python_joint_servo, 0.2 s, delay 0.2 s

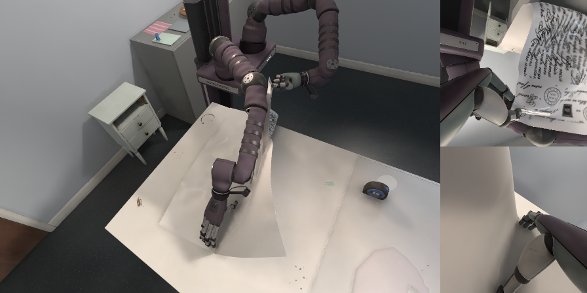R joints 26 73 -79 51 62 34 17, 461 -852 895, 14 -2 -99, 4 -100 3, 114, tips 15 -48 120, 21 134 124, 4 134 123, -12 134 119, -31 134 100. L joints -10 69 33 79 41 77 105, 382 -296 1118, -33 -83 45, 82 -2 57, 0, tips 12 -34 140, 16 -42 141, 7 -38 65, -9 -36 58, -23 -35 52. Torso joints 597. Camera 664 -994 1754, -40 42 -81, 83 54 -13
right.servo_j([0.454, 1.274, -1.373, 0.888, 1.080, 0.586, 0.301])
right.gripper.move(0.114)
right.move_thumb(0.015, -0.048, 0.120)
right.move_index(0.021, 0.134, 0.124)
right.move_middle(0.004, 0.134, 0.123)
right.move_ring(-0.012, 0.134, 0.119)
right.move_little(-0.031, 0.134, 0.100)
left.servo_j([-0.173, 1.199, 0.571, 1.384, 0.724, 1.336, 1.831])
left.gripper.move(0.000)
left.move_thumb(0.012, -0.034, 0.140)
left.move_index(0.016, -0.042, 0.141)
left.move_middle(0.007, -0.038, 0.065)
left.move_ring(-0.009, -0.036, 0.058)
left.move_little(-0.023, -0.035, 0.052)
torso.move(0.597)

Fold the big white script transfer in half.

right.servo_j([0.456, 1.275, -1.372, 0.886, 1.080, 0.588, 0.302])
right.move_index(0.022, 0.133, 0.124)
right.move_ring(-0.013, 0.134, 0.119)
right.move_little(-0.031, 0.133, 0.100)
left.move_thumb(0.015, -0.044, 0.137)
left.move_index(0.017, -0.033, 0.137)
left.move_little(-0.023, -0.035, 0.053)
